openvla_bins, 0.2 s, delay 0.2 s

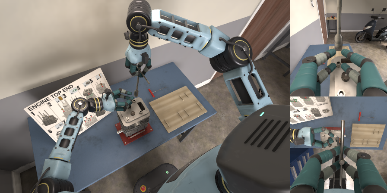R -28 -97 595, -6 53 84, 85 -41 32, 0, tips 19 2 127, 19 8 132, -19 7 132, -19 1 127. L -76 9 728, 86 -17 47, 41 78 -47, 10, tips 19 13 131, 19 -13 131, -19 -13 131, -19 14 131. Base. Camera 923, 6 -54 -84

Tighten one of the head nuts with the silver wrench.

128 128 128 128 128 128 0 128 128 128 128 128 128 128 128 128 128 128 128 128 128 128 128 128 128 23 128 128 128 128 128 128 128 128 128 128 128 128 128 128 128
